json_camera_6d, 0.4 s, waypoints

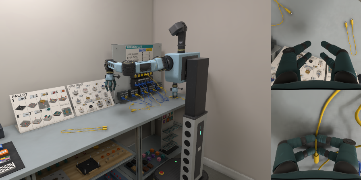R 465 95 2108, 6 97 24, -21 25 -95, 1, tips 19 -8 109, 19 9 109, -19 9 109, -19 -9 109. L -209 -6 1529, 1 97 26, -37 24 -90, 24, tips 18 20 131, 19 -20 131, -19 -20 131, -19 20 131. Base. Camera 626, -2 -97 -25
{"right": {"position": [0.465, 0.095, 2.108], "rotation": [0.976, -0.002, -0.218, -0.211, 0.250, -0.945], "gripper": 0.001, "thumb": [0.019, -0.008, 0.109], "index": [0.019, 0.009, 0.109], "middle": [-0.019, 0.009, 0.109], "ring": [-0.019, -0.009, 0.109]}, "left": {"position": [-0.209, -0.006, 1.529], "rotation": [0.928, 0.085, -0.364, -0.373, 0.242, -0.896], "gripper": 0.024, "thumb": [0.018, 0.020, 0.131], "index": [0.019, -0.020, 0.131], "middle": [-0.019, -0.020, 0.131], "ring": [-0.019, 0.020, 0.131]}, "base": [0.000, 0.000, 0.000]}

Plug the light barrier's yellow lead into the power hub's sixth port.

{"right": {"position": [0.465, 0.097, 2.107], "rotation": [0.976, -0.002, -0.218, -0.211, 0.250, -0.945], "gripper": 0.000, "thumb": [0.019, 0.000, 0.109], "index": [0.019, 0.001, 0.109], "middle": [-0.019, 0.006, 0.109], "ring": [-0.019, -0.007, 0.109]}, "left": {"position": [-0.209, -0.006, 1.529], "rotation": [0.928, 0.084, -0.364, -0.373, 0.242, -0.896], "gripper": 0.025, "thumb": [0.019, 0.020, 0.131], "index": [0.019, -0.021, 0.131], "middle": [-0.019, -0.021, 0.130], "ring": [-0.019, 0.021, 0.131]}, "base": [0.000, 0.000, 0.000]}
